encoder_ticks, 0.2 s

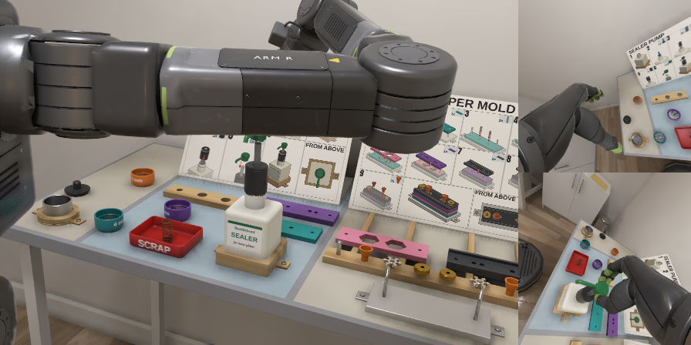R joints 83 94 -70 107 118 -73 -43, 356 -408 260, 0 0 -100, 56 83 0, 23, tips 16 26 124, 24 64 125, 7 65 125, -10 43 56, -22 42 51. L joints 103 -8 -50 68 46 -116 56, 498 -81 471, 0 0 -100, -100 0 0, 96, tips 15 12 123, 21 -106 124, 4 -106 125, -13 -107 122, -28 -104 102. Torso joints 314. Camera -523 -413 516, 93 0 -36, 2 -100 5
2989,3114,1250,3268,3395,1220,1555,23,16,26,124,24,64,125,7,65,125,-10,43,56,-22,42,51,3225,1955,1483,2819,2574,734,2689,96,15,12,123,21,-106,124,4,-106,125,-13,-107,122,-28,-104,102,314

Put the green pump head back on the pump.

2985,3116,1246,3268,3397,1224,1548,8,20,62,109,21,45,118,6,47,117,-10,43,55,-21,42,51,3225,1955,1483,2819,2574,734,2689,96,15,12,123,21,-106,124,4,-106,125,-13,-107,122,-28,-104,102,314
